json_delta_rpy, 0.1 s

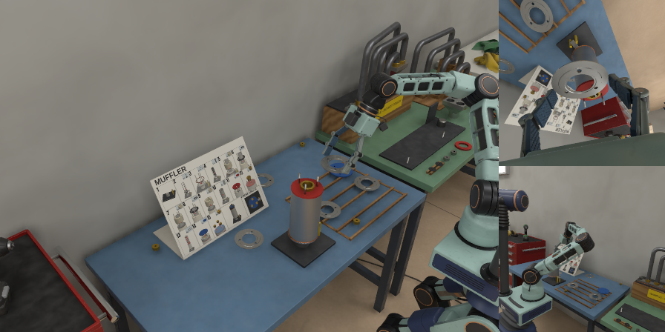R 460 208 327, 17 46 -87, -94 34 0, 105. Base. Camera -238 1251 1144, 60 -56 -57, -68 -73 0

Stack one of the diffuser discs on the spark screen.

{"arm": {"position": {"x": 4.2, "y": 20.1, "z": 11.1}, "grip": 0.73}}
